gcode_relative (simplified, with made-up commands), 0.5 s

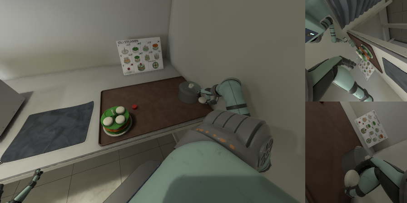R 155 -599 1087, -5 -18 -98, 96 -27 0, 44, tips 13 9 104, 18 66 105, 3 66 105. L 367 223 1141, 90 -38 -21, 39 92 0, 81, tips 13 10 103, 18 -89 104, 3 -90 105. Base. Head -44 47. Camera 49 -56 1551, 49 -47 -73, -69 -72 0

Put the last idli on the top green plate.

T1 G91 G1 X85.5 Y71.2 Z32.7 A-0.2 B0.1 C-9.2 S28.7
